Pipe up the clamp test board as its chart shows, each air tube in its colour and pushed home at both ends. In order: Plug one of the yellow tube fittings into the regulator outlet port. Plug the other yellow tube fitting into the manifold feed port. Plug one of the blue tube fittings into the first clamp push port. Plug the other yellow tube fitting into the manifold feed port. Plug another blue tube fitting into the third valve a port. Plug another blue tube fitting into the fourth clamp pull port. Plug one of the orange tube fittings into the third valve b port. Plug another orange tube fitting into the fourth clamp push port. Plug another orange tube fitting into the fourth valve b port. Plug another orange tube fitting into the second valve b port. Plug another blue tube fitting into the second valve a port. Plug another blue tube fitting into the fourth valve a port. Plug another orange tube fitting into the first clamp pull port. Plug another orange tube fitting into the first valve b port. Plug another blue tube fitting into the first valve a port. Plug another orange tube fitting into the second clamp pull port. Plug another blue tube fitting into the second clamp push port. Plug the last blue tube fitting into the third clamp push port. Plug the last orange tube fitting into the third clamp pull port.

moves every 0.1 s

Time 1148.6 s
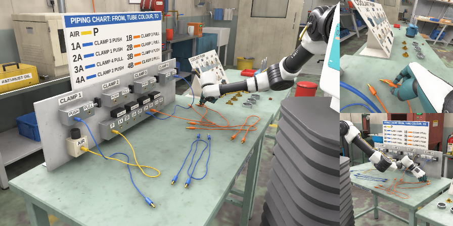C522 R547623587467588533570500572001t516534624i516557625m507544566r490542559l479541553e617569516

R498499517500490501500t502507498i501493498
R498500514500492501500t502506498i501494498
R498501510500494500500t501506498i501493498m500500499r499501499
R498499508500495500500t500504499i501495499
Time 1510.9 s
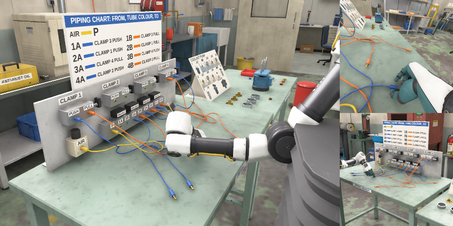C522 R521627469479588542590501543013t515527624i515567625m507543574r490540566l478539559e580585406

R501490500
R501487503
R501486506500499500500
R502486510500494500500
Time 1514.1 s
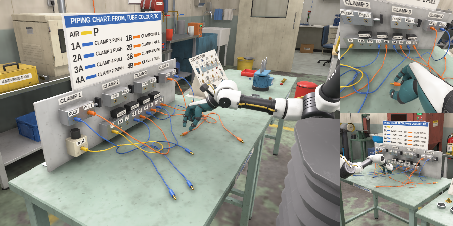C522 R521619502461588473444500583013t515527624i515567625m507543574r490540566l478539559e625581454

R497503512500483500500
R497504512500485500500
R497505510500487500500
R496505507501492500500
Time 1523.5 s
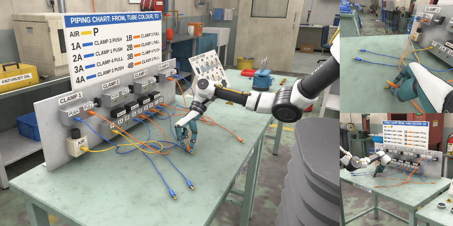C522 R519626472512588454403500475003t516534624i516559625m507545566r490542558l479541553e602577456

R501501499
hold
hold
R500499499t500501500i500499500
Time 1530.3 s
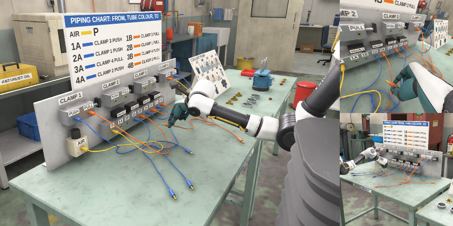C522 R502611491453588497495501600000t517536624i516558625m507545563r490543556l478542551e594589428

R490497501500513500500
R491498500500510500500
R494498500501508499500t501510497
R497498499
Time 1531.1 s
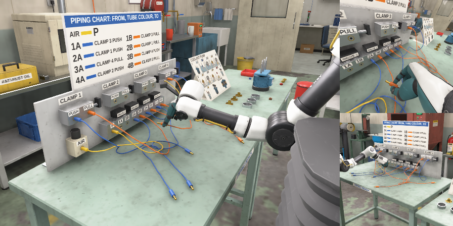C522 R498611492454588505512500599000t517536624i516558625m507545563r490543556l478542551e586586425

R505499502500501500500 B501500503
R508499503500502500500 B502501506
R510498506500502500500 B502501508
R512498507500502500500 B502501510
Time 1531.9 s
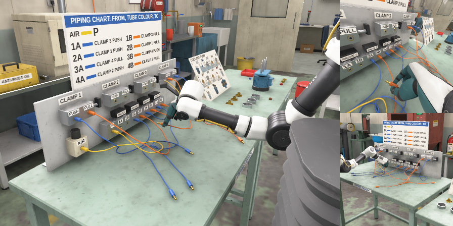C522 R498611492453588505512501599000t517536624i516558625m507545563r490543556l478542551e588588429

R525498514500504500500 B505502520
R525498515500505500500 B505502520
R526499516500505500500 B505502521
R528498517500505500500 B505502522
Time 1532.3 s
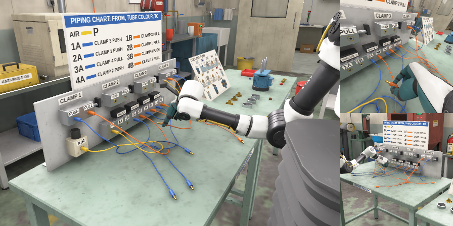C522 R497611492453588505512501599000t517536624i516558625m507545563r490543556l478542551e590588434

R529498518500505500500 B505502523
R529498518500505500500 B505502523
R529498517500505500500 B505503524
R528498517500505500500 B505503523
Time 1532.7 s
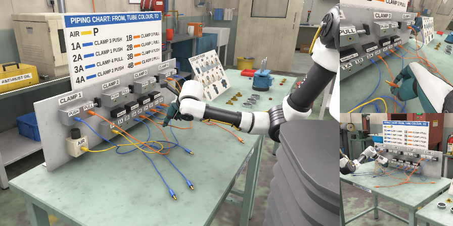C522 R498611492453588505512501599000t517536624i516558625m507545563r490543556l478542551e593587441

R528498517500505500500 B506502523
R528499517500504499500 B506502522
R525499517500504499500 B505502521
R523498515500504500500 B504502520
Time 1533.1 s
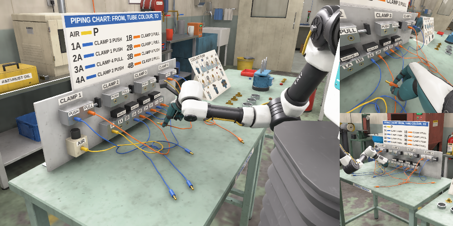C522 R497611492453588505511501599000t517536624i516558625m507545563r490543556l478542551e595583450

R523498513500504500500 B504502519
R522498512500504500500t500511497 B504502516
R519498511501503500500 B503502514
R516499510500503500500 B503501513
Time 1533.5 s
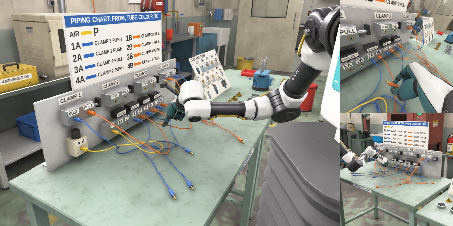C522 R498611492453588505512501599000t516536624i516558625m507545563r490543556l478542551e598577458

R513499508500502500500 B503501512
R510499506500502500500 B502501509
R507498504 B501501506
R505497502 B501500504
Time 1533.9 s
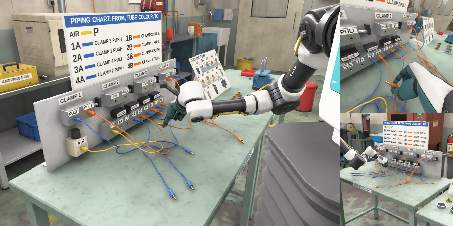C522 R497611491453588505512501599000t515536624i516558625m507545563r490543556l478542551e598572463

hold
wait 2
R500499499
hold
hold
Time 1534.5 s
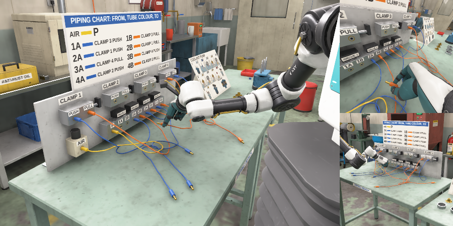C522 R497611492453588505511501599000t515536624i516558625m507545563r490543556l478542551e598571464

R494498501500502500500
R487499503500504500500
R480500504500507499500
R476502504500510499500
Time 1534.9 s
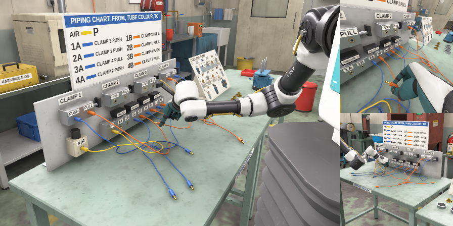C522 R493611493454588507517501599000t515536624i516558625m507545563r490543556l478542551e592576459

R474503504500512499500
R475504504500513499500t503511496
R475504505500513499500
R475505506500512499500
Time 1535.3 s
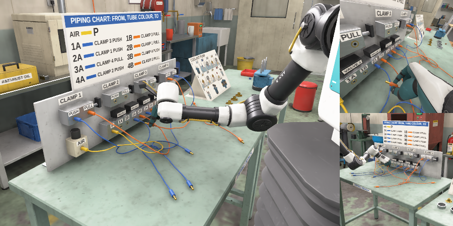C522 R483613496457589514534501594000t516536624i516558625m507545563r490543556l478542551e573582447

R475505506500511499500
R476505506500509499500
R479504506500505500500
R482503506500502500500
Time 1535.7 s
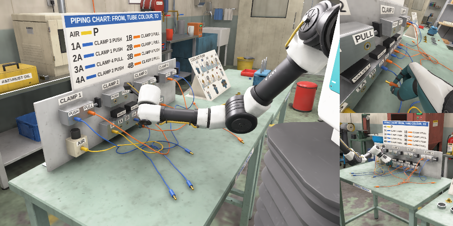C522 R472616499460590519545501589000t516537624i516558625m507545563r490543556l478542551e556579440

R486502505
R490500504
R495498503
R499497501
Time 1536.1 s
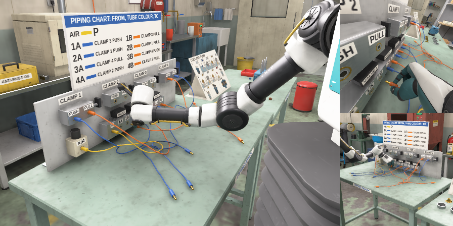C522 R468617501461590519545501589000t517537624i516558625m507545563r490543556l478542551e550576439

hold
Rt501510497
hold
hold
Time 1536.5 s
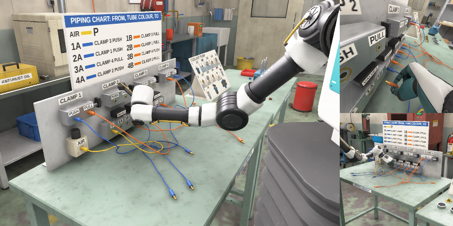C522 R468617501460590519545501589000t516536624i516558625m507545563r490543556l478542551e550576439

hold
hold
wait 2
R497498501500499500500
R494498504500499499500
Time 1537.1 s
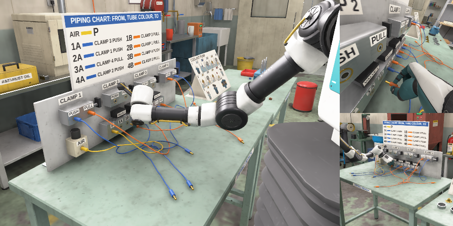C522 R467617502460590518544501590000t516536624i516558625m507545563r490543556l478542551e550576439

R493497505500499499500
R494497503
R497497501500499500500
hold
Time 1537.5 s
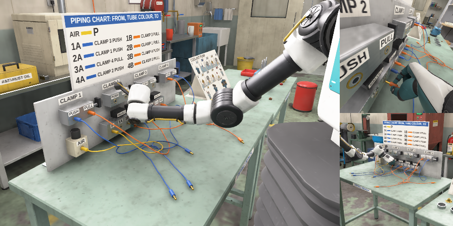C522 R464617503461590518544501590000t516536624i516558625m507545563r490543556l478542551e546573439

hold
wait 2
R501498501
R500499502
R499499502
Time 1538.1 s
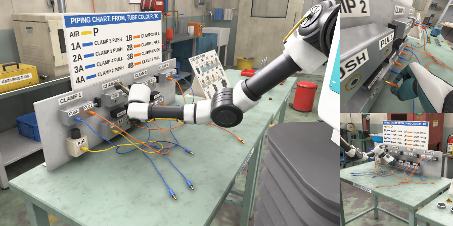C522 R464617504461590518543501590000t516536624i516558625m507545563r490543556l478542551e546573439

R499498501
R499497501
R499498501
hold
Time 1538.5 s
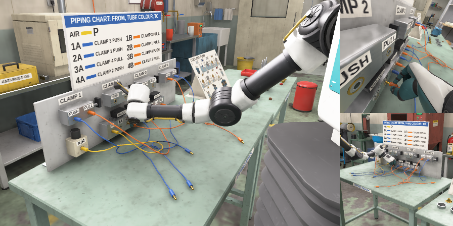C522 R463617505461590518543501590000t516536624i516558625m507545563r490543556l478542551e545572439

hold
hold
R500497500
R498497500
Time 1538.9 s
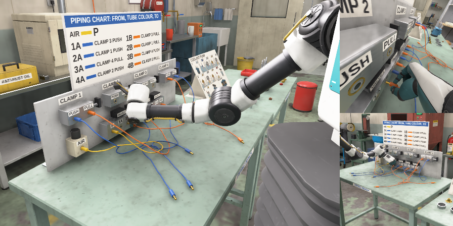C522 R463618505461590518543501590000t516536624i516558625m507545563r490543556l478542551e544572439

R498497500
R497498500
hold
hold
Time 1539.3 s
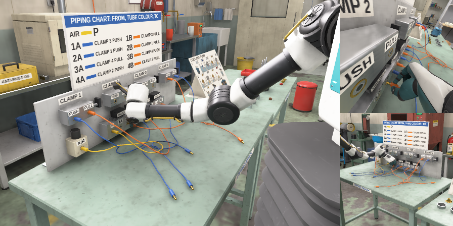C522 R463618505461591518543501590000t514537624i516558625m507545563r490543556l478542551e543571439

hold
R498497500
R497497501
R496497501
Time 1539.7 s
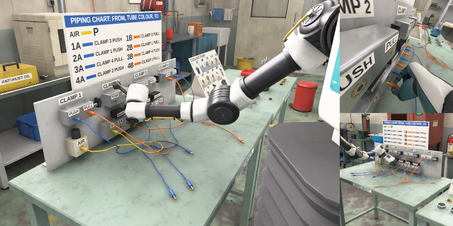C522 R463618505461591518543501590000t514537624i516558625m507545563r490543556l478542551e543571439

R496498501
Rt506510496
hold
hold
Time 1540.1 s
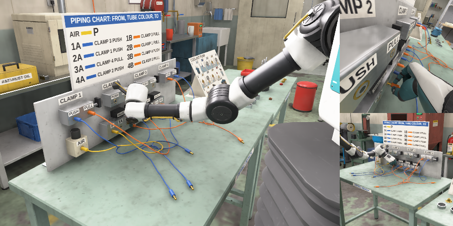C522 R462618506462591518543501590000t514537623i516557625m507545563r490543556l478542551e542570438

R497497500
R496497499
R495498499
R497500499t502502500i500498500
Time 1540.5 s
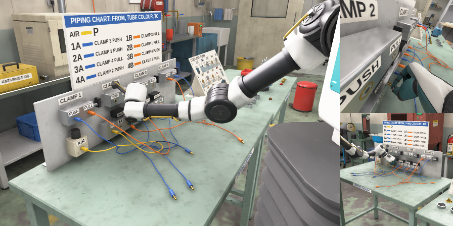C522 R461617506461590518543501590000t518542622i517553623m507545563r490543556l478542551e541569438

Rt498499501m500500502r500499501l500499501
Rt498500501i500499500m500499503r500499502l500499502
Rt498499502i500500501m500499511r500497510l501498508
Rr500498509l501498508
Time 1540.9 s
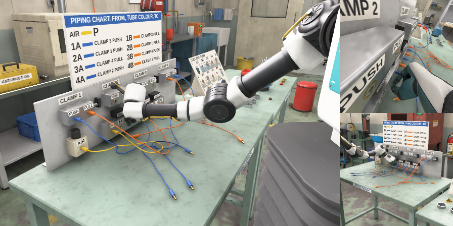C522 R460618506461590518543501590000t516540623i516554624m507544567r490541559l478540554e541569438

Rt499501501i500499501
Rt499504500i500497500
Rt499502499i500498499
Rt500508497i501492497m500500499r500500498l500500498
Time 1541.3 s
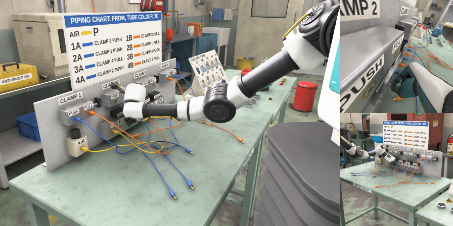C522 R460618506461590518543501590000t515541624i516553625m507544574r490540566l479539560e541569438

Rt501513495i502488495m500500497r500500497
Ri502487496r500500497l501500497
Rm500500497r500500497l501501497
Rm500500497r500500497
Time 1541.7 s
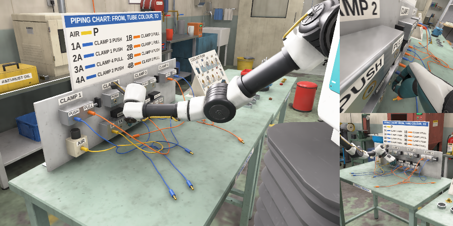C522 R460618506461590518543501590000t515542624i517552625m507544571r490540563l479539557e541569438

Ri502488495m500500497r500500497l500500498
Rm500500497r500500497l500500498
Rt502513496m500500497l500500498
Rm500500497r500501497l500501498
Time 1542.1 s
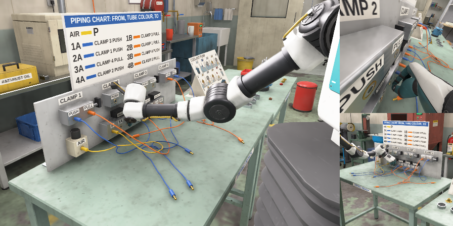C522 R460618506461590518543501590000t515542624i517551625m507544567r490540559l479540554e541569438

R502497498t502512496i502489496
R504497496t501504498i501497498m500500502r500500501l500500501
R507497494500498500500t500492500i499508500m500500506r500499506l500500503
R510498493500493501500t500485500i498515500m500499508l500499503
